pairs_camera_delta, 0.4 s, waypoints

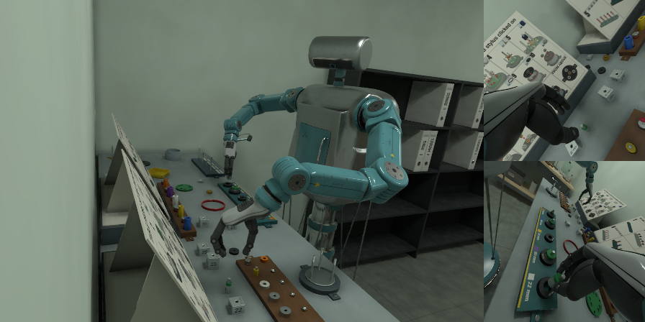R -57 49 1455, -10 96 26, -12 25 -96, 13, tips 14 33 124, 24 63 125, 6 58 125. L -17 208 759, -9 96 27, 99 5 14, 38, tips 15 -20 124, 24 -73 125, 6 -73 125. Base. Camera 514, 10 -96 -26

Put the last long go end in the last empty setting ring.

R: position x=+0 y=+1 z=+0 rotation rx=+0.0 ry=+0.1 rz=+0.0 grip=-13 thumb thumb_x=+1 thumb_y=+14 thumb_z=-5 index index_x=-1 index_y=-8 index_z=-2 middle middle_x=+0 middle_y=-6 middle_z=-3 | L: position x=-9 y=+35 z=-11 rotation rx=-0.3 ry=-1.3 rz=+0.0 grip=+1 thumb thumb_x=+0 thumb_y=+0 thumb_z=+0 index index_x=+0 index_y=+0 index_z=+0 middle middle_x=+0 middle_y=+0 middle_z=+0 | base forward=+0 left=+0 turn_left=+0.0
